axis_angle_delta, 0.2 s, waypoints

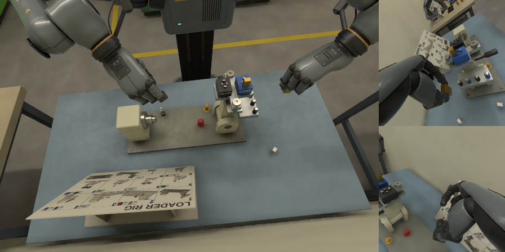R 505 -152 347, -13 35 -93, 94 34 0, 17, tips 17 23 107, 26 69 109, 6 44 75, -13 40 66. L 518 208 313, 2 -5 -100, -32 94 -6, 4, tips 16 -31 123, 25 -58 125, 6 -44 63, -14 -42 56. Base. Camera 792 -75 752, -40 -1 -92, 10 99 -5

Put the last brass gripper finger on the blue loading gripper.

right position: 0.1 0.0 0.0; rotation: 0.47 -0.72 -0.51 0.1; gripper: 1.6; thumb: 0.0 0.0 0.0; index: 0.0 0.0 0.0; middle: 0.0 0.0 -0.1; ring: 0.0 0.0 0.0
left position: -1.9 -2.6 2.9; rotation: -0.05 0.24 0.97 1.2; gripper: 0.0; thumb: 0.4 -1.5 -0.4; index: -0.1 1.5 -0.6; middle: 0.0 0.0 0.0; ring: 0.0 0.0 0.0
